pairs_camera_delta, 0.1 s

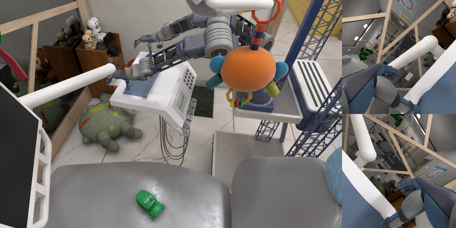R -174 -388 1305, -36 57 74, -90 -41 -12, 81, tips 13 -15 101, 18 83 105, 4 83 105, -11 83 102. L -263 -147 1076, -37 57 74, 90 42 12, 81, tips 14 11 103, 17 -83 105, 3 -82 105, -10 -83 102. Camera 1752, 0 -68 -73

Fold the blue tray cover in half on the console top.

R: position x=+22 y=-17 z=-19 rotation rx=-0.2 ry=+0.4 rz=-0.4 grip=-4 thumb thumb_x=-1 thumb_y=+10 thumb_z=+3 index index_x=+0 index_y=+0 index_z=+0 middle middle_x=+0 middle_y=+0 middle_z=+0 ring ring_x=+0 ring_y=-1 ring_z=+0 | L: position x=+22 y=-10 z=-26 rotation rx=-0.2 ry=+0.4 rz=-0.4 grip=-5 thumb thumb_x=-1 thumb_y=-7 thumb_z=+2 index index_x=+0 index_y=+1 index_z=+0 middle middle_x=+0 middle_y=+0 middle_z=+0 ring ring_x=+0 ring_y=+0 ring_z=+0
